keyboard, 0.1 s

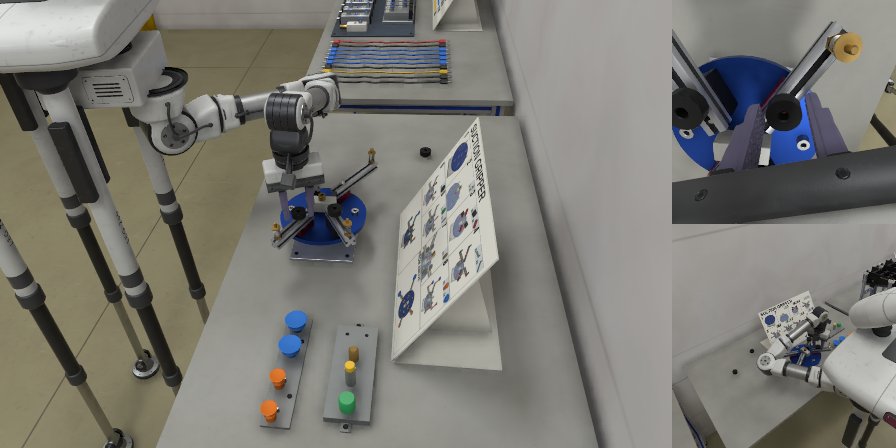R -113 685 880, 0 100 -1, -97 0 -22, 38. Base. Camera 820, -3 63 77, 100 5 0

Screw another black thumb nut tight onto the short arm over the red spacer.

> z6
